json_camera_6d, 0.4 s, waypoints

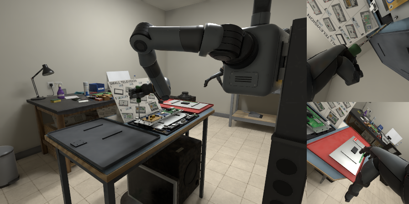R 506 -124 1379, 1 98 22, -83 -11 54, 96, tips 17 -26 116, 31 121 114, 6 122 115, -20 122 111. L -150 -28 948, -86 27 -43, 45 1 -89, 0, tips 23 -35 94, 25 -43 67, 6 -38 65, -13 -37 60. Base. Camera 370, -1 -98 -22
{"right": {"position": [0.506, -0.124, 1.379], "rotation": [-0.554, 0.187, -0.811, -0.832, -0.111, 0.543], "gripper": 0.096, "thumb": [0.017, -0.026, 0.116], "index": [0.031, 0.121, 0.114], "middle": [0.006, 0.122, 0.115], "ring": [-0.020, 0.122, 0.111]}, "left": {"position": [-0.150, -0.028, 0.948], "rotation": [0.240, 0.962, 0.129, 0.447, 0.009, -0.894], "gripper": 0.000, "thumb": [0.023, -0.035, 0.094], "index": [0.025, -0.043, 0.067], "middle": [0.006, -0.038, 0.065], "ring": [-0.013, -0.037, 0.060]}, "base": [0.000, 0.000, 0.000]}

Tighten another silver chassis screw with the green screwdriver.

{"right": {"position": [0.506, -0.123, 1.380], "rotation": [-0.554, 0.187, -0.811, -0.833, -0.110, 0.543], "gripper": 0.096, "thumb": [0.016, -0.030, 0.114], "index": [0.030, 0.121, 0.114], "middle": [0.006, 0.122, 0.115], "ring": [-0.020, 0.122, 0.111]}, "left": {"position": [-0.123, -0.068, 0.912], "rotation": [0.261, 0.938, 0.230, 0.767, -0.057, -0.639], "gripper": 0.000, "thumb": [0.023, -0.036, 0.094], "index": [0.025, -0.045, 0.064], "middle": [0.006, -0.040, 0.059], "ring": [-0.013, -0.038, 0.059]}, "base": [0.000, 0.000, 0.000]}
